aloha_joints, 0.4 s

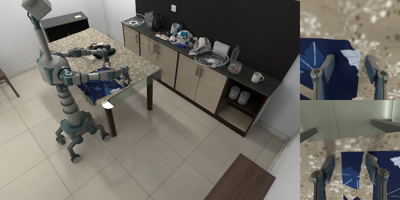R joints 85 28 -111 59 -82 66 -54, 606 -250 768, -1 0 -100, -99 10 1, 60. L joints 72 11 -74 33 -111 80 -75, 651 185 767, -2 1 -100, 99 -11 -2, 60. Torso joints 345. Base. Camera -393 -1646 2235, 49 50 -71, 71 -70 0
[1.254, 0.194, -1.294, 0.580, -1.934, 1.397, -1.306, 0.62, 1.480, 0.493, -1.940, 1.029, -1.438, 1.145, -0.941, 0.62, 0.345, 0.000, 0.000, 0.000]

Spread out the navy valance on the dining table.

[1.258, 0.183, -1.295, 0.557, -1.930, 1.404, -1.318, 0.21, 1.478, 0.485, -1.939, 1.011, -1.431, 1.156, -0.950, 0.20, 0.345, 0.000, 0.000, 0.000]
